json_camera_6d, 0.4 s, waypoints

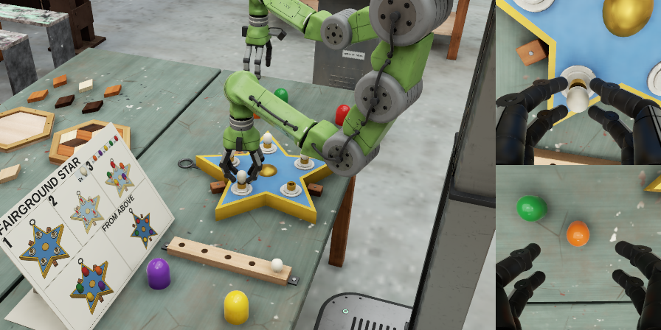R 33 -315 1802, 0 82 57, -34 53 -78, 82, tips 18 -49 147, 18 49 147, -18 49 147, -18 -49 147. L -16 25 1460, 0 83 56, 99 8 -12, 23, tips 18 20 147, 18 -20 147, -18 -20 147, -18 20 146. Base. Camera 941, 0 -82 -57
{"right": {"position": [0.033, -0.315, 1.802], "rotation": [0.941, 0.192, -0.278, -0.338, 0.533, -0.775], "gripper": 0.082, "thumb": [0.018, -0.049, 0.147], "index": [0.018, 0.049, 0.147], "middle": [-0.018, 0.049, 0.147], "ring": [-0.018, -0.049, 0.147]}, "left": {"position": [-0.016, 0.025, 1.460], "rotation": [0.140, -0.559, 0.817, 0.990, 0.079, -0.116], "gripper": 0.023, "thumb": [0.018, 0.020, 0.147], "index": [0.018, -0.020, 0.147], "middle": [-0.018, -0.020, 0.147], "ring": [-0.018, 0.020, 0.146]}, "base": [0.000, 0.000, 0.000]}

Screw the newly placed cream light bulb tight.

{"right": {"position": [0.033, -0.315, 1.802], "rotation": [0.941, 0.193, -0.278, -0.338, 0.534, -0.775], "gripper": 0.082, "thumb": [0.018, -0.049, 0.147], "index": [0.018, 0.049, 0.147], "middle": [-0.018, 0.049, 0.147], "ring": [-0.018, -0.049, 0.147]}, "left": {"position": [-0.015, 0.025, 1.461], "rotation": [0.141, -0.558, 0.818, 0.990, 0.079, -0.117], "gripper": 0.012, "thumb": [0.018, 0.014, 0.147], "index": [0.018, -0.015, 0.147], "middle": [-0.018, -0.015, 0.147], "ring": [-0.018, 0.015, 0.146]}, "base": [0.000, 0.000, 0.000]}
